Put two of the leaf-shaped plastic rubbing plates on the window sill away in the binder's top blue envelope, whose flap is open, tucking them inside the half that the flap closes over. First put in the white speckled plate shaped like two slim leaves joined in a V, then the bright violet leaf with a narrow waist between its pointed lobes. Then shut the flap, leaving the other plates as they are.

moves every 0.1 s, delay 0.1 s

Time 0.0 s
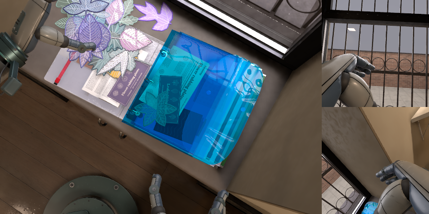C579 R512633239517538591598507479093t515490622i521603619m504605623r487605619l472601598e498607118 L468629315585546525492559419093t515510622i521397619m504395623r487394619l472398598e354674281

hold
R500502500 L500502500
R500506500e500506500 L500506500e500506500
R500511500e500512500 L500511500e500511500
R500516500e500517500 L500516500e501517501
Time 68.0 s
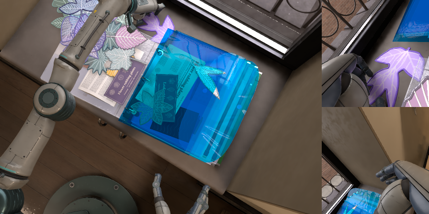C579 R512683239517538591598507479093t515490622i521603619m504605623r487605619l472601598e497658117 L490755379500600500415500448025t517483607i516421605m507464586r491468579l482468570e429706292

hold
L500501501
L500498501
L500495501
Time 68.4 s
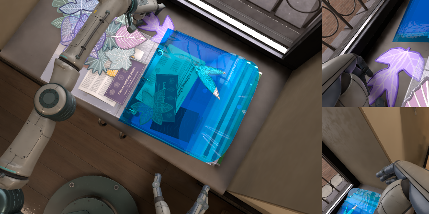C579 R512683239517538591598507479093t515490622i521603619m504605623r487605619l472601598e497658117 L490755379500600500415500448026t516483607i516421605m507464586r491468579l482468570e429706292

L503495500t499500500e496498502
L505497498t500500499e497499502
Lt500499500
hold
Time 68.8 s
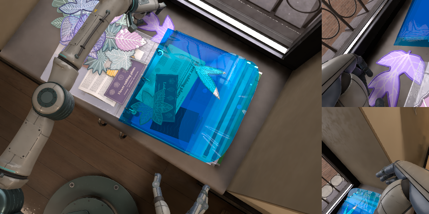C579 R512683239517538591598507479093t515490622i521603619m504605623r487605619l472601598e497658117 L491753378500600500415500448026t516484607i516421605m507464586r491468579l482468570e428706292

hold
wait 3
L501501500500497500500
L501503500500493501500
L500503500500494501500
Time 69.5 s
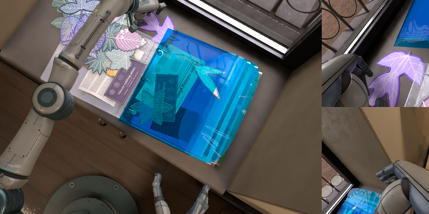C579 R512683239517538591598507479093t515490622i521603619m504605623r487605619l472601598e497658117 L491753378500600500416500446026t516483607i516421605m507464586r491468579l482468570e428706292

L499504500
L501504500
L501505500
L500505500
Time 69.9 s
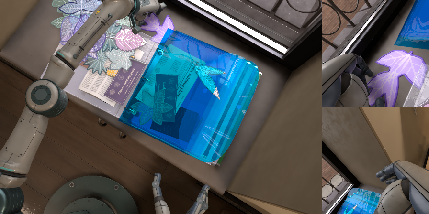C579 R512683239517538591598507479093t515490622i521603619m504605623r487605619l472601598e497658117 L491755378499600500419499442026t516483607i516421605m507464586r491468579l482468570e423706294

Lt501500500
Lt501500500
hold
hold
L501503501
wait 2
Lt501501501
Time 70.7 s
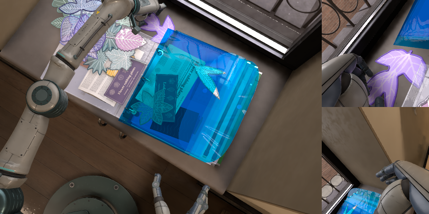C579 R512683239517538591598507479093t515490622i521603619m504605623r487605619l472601598e497658117 L491755378499600499419499442024t516482606i516421605m507464586r491468579l482468570e424706294

hold
Lt501502501
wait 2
L500503501500501500500
L500503501500504500500
L501503500501505500500
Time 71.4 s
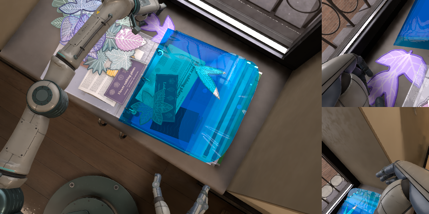C579 R512683239517538591598507479093t515490622i521603619m504605623r487605619l472601598e497658117 L491755378499600499418499442025t517482606i516421605m507464586r491468579l482468570e424706294

L500503500501504500500
hold
hold
hold
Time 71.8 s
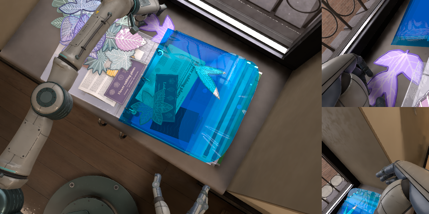C579 R512683239517538591598507480093t515490622i521603619m504605623r487605619l472601598e497658117 L491755378499600500415499447025t517483607i516421605m507464586r491468579l482468570e427706293

Le508501496
L500503501t499501500
hold
Lt499500500
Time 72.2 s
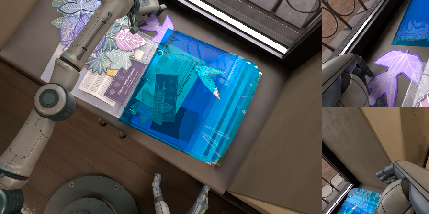C579 R512683239517538591598507479093t515490622i521603619m504605623r487605619l472601598e497658117 L491755378499600500415499447026t517483607i516421605m507464586r491468579l482468570e429706292

L500502501
L500501501
L499499502
L497499503500498500500
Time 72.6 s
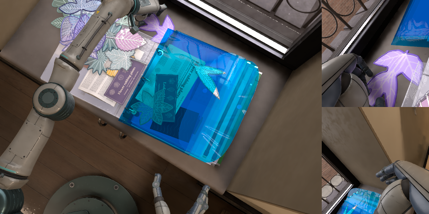C579 R512683239517538591598507479093t515490622i521603619m504605623r487605619l472601598e497658117 L491755378499600500415499447026t516483607i516421605m507464586r491468579l482468570e428706292

L496499503499496500500
hold
L500499500500499500500t500499500
L500500500
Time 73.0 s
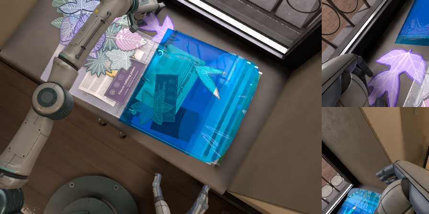C579 R512683239517538591598507479093t515490622i521603619m504605623r487605619l472601598e497658117 L490754379499600499417499444026t516483607i516421605m507464586r491468579l482468570e427706293

hold
hold
hold
hold
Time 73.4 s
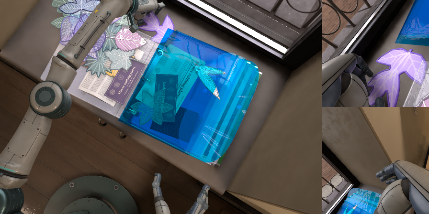C579 R512683239517538591598507479093t515490622i521603619m504605623r487605619l472601598e497658117 L490754379499600499418499443025t516482607i516421605m507464586r491468579l482468570e426706293

Lt500503501i499498502
L500501500
hold
L500502500
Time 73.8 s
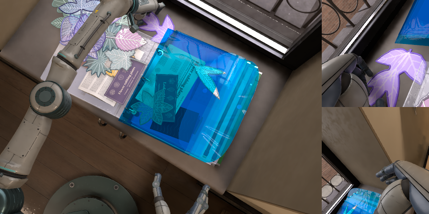C579 R512683239517538591598507479093t515490622i521603619m504605623r487605619l472601598e497658117 L490755379499600499418499443028t516485607i516420607m507464586r491468579l482468570e426706293

L500503500
L500504500
hold
hold
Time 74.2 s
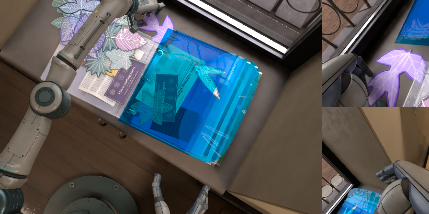C579 R512683239517538591598507479093t515490622i521603619m504605623r487605619l472601598e497658117 L490755379500600499418499443028t516485607i516420607m507464586r491468579l482468570e426706293

L500503500
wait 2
Lt500499500i500501500
L500503500500500500500t500493499i501507499m500501498r500501497l501500499
L500504500501500499500t501487498i502513497m500502496r501501496l501501496
Lt501485497i502515495m500502496
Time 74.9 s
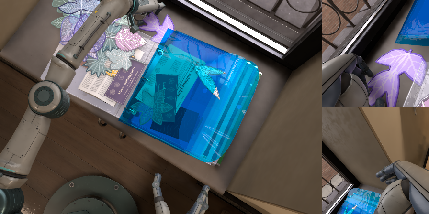C579 R512683239517538591598507479093t515490622i521603619m504605623r487605619l472601598e497658117 L490755379500600500418500443023t516482607i516423606m507464585r491469578l482468569e425706294

Lt501488496i502511495m500502496r500501496l501501496
Lt501494497i501506497m500502496r500501496l502500496
Lt501500499i500500499m500501496r500501496
Li500499500m500501496r500501496l500500497
Lm500499500r500500498l499500502
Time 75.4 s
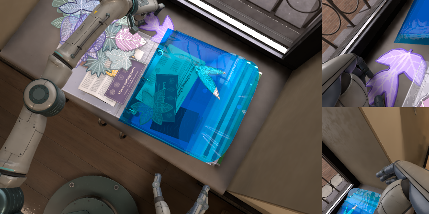C579 R512683239517538591598507479093t515490622i521603619m504605623r487605619l472601598e497658117 L490755379501600500418501443018t516479605i517425605m507467579r492470572l484468563e422706295

Lm500498503r500499501l499500504
Lm500498505r500499503l500500506
Lt500499500i500501500m500499504r500499503
Lt500496499i500504499m500500501r500500499l501500501
Lm500501496r500501496l501500497
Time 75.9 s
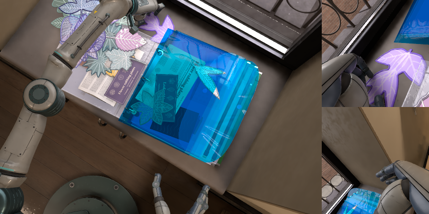C579 R512683239517538591598507479093t515490622i521603619m504605623r487605619l472601598e497658117 L490755379501600500418501443019t516479605i517425605m507465583r492469575l483469567e421706295

Li501505499
Lm500501496r500501496l501500497
Lt501495499m500501496r500501496l501500497
L500503500m500501496r500501496l501500497
hold
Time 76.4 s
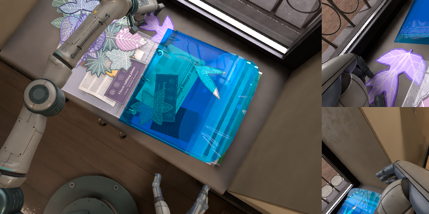C579 R512683239517538591598507479093t515490622i521603619m504605623r487605619l472601598e497658117 L490755379501600500418501443018t516479605i517425605m507466578r492470571l483469563e421706295

Lm500500497r500500496l500500498
hold
hold
L500500501499495501500
L500499501499489501500
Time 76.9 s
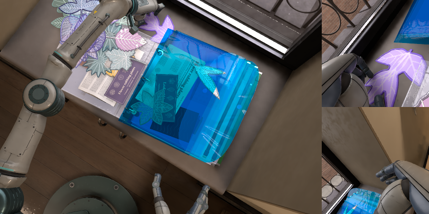C579 R512683239517538591598507479093t515490622i521603619m504605623r487605619l472601598e497658117 L490755379501600500418501443018t516479605i517425605m507467573r492471566l483469559e421707295

L500498500500485500500
L499498500501483500500
L499498500501483500500
L500498500500483500500
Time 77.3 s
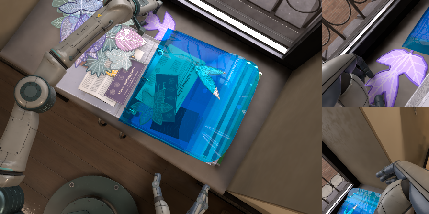C579 R512683239517538591598507480093t515490622i521603619m504605623r487605619l472601598e497658117 L490754379500600500433500426018t517479605i517426605m507467573r492471566l483469559e416704297

L499497499500483500500
L498494499500483500500
L497493500500483499500
L497493499500483500500
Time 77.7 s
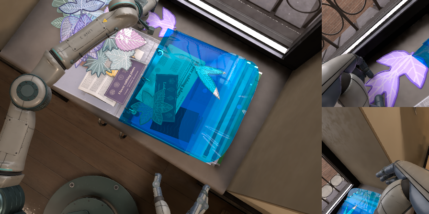C579 R512683239517538591598507479093t515490622i521603619m504605623r487605619l472601598e497658117 L489753379500600500454500411018t517479605i517426605m507467573r492471566l483469559e414701297

L497494499500486500500
L499495499500489500500
L499498500
L500499500500498500500
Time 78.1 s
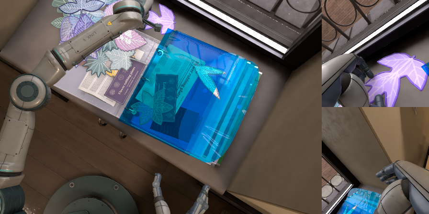C579 R512683239517538591598507479093t515490622i521603619m504605623r487605619l472601598e497658117 L488750378501600500472500404018t517479605i517426605m507467573r492471566l483469559e415699296

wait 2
Lt500496499r499500502
Lr499500503
hold
Lr499500503
Lr500499503
hold
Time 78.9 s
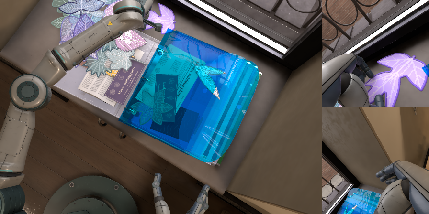C579 R512683239517538591598507479093t515490622i521603619m504605623r487605619l472601598e497658117 L488750378501600500473500404018t517479605i517426605m507467573r491471570l483469559e415698296

Lr500499503
hold
hold
Lr500500502
Lr500499503
hold
Lr500499502
Lr500500502
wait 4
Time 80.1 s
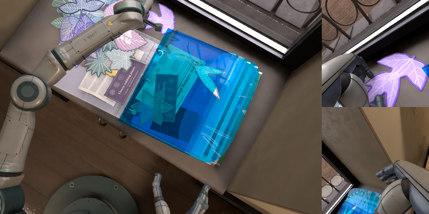C579 R512683239517538591598507479093t515490622i521603619m504605623r487605619l472601598e497658117 L488750378501600500473500404018t517479605i517426605m507467573r491469578l483469559e415698296

L498498501
L497497501
L497496501
L497497501
L497497501
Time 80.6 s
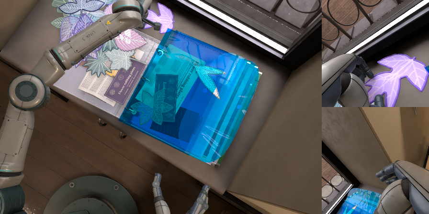C579 R512683239517538591598507480093t515490622i521603619m504605623r487605619l472601598e497658117 L487749379501600500473500404018t517479605i517426605m507467573r491469578l483469559e415698297

L497496501e497501501
L497496501e497501501
L497497501e498501501
L497497501
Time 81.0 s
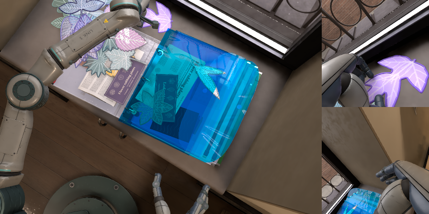C579 R512683239517538591598507479093t515490622i521603619m504605623r487605619l472601598e497657117 L486748379501600500473500404018t517479605i517426605m507467573r491469578l483469559e413698297

L497496501
hold
hold
hold
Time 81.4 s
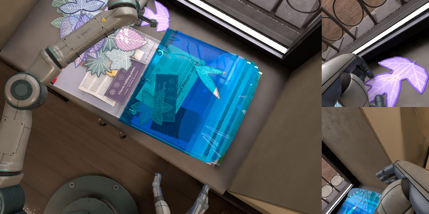C579 R512683239517538591598507480093t515490622i521603619m504605623r487605619l472601598e497658117 L485746380501600500473500404018t517479605i517426605m507467573r491469578l483469559e412698297

Lr500501500
Lr500499503
hold
hold
Lr500499503
hold
hold
Lr500499502
hold
hold
Lr500500501
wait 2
Lr500500501
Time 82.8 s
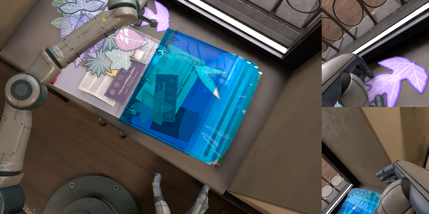C579 R512683239517538591598507479093t515490622i521603619m504605623r487605619l472601598e497658117 L485746379501600500473500404018t517479605i517426605m507467573r491467585l483469559e412698297

hold
hold
Lr500500501
hold
hold
Lr500500501
hold
hold
Lr500500501
hold
hold
Lr500500501
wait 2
L499494499499500499500
L498489497499500498500
L498486497499500497500
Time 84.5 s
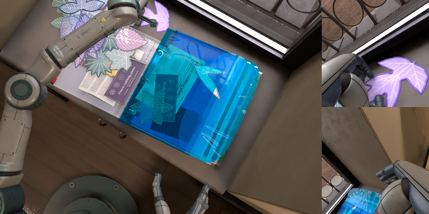C579 R512683239517538591598507479093t515490622i521603619m504605623r487605619l472601598e497658117 L485746379501600500473500404018t517479605i517426605m507467573r491467589l483469559e412698297

L498487498499500496500
L499487498499500496500
L499487497499500497500
L498488497499500497500
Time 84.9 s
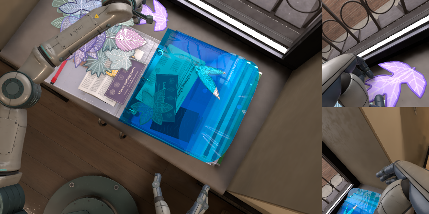C579 R512683239517538591598507480093t515490622i521603619m504605623r487605619l472601598e497658117 L484740378507600499473500404018t517479605i517426605m507467573r491467589l483469559e408696297

L498489498499500497500
L499493499
hold
hold
